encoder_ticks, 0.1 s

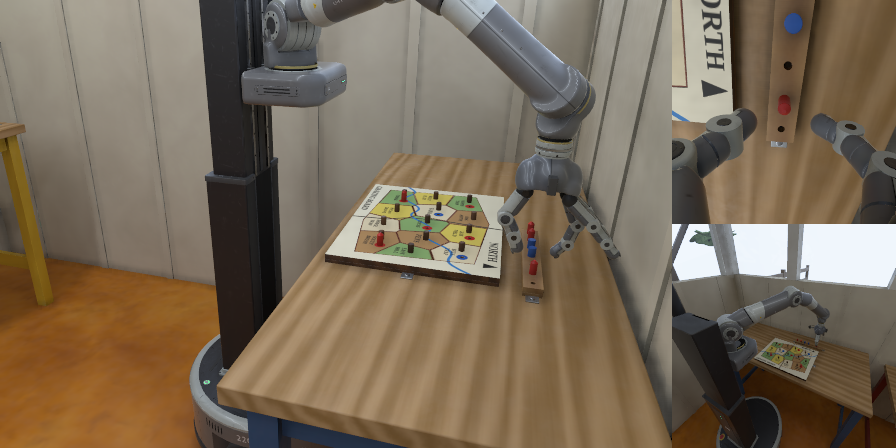R joints 35 67 11 59 -30 64 -43, 681 -348 82, 0 0 -100, 100 5 0, 47, tips 0 -36 176, 30 124 157, 0 34 178, -30 125 157. Torso joints 917. Base. Camera 586 -1352 517, -27 88 -39, 96 29 1
2445,2814,2176,2723,1706,2775,1557,47,0,-36,176,30,124,157,0,34,178,-30,125,157,917,0,0,2048

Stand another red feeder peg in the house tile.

2446,2814,2177,2725,1707,2769,1559,48,0,-36,176,30,124,158,0,34,178,-30,125,157,916,0,0,2048
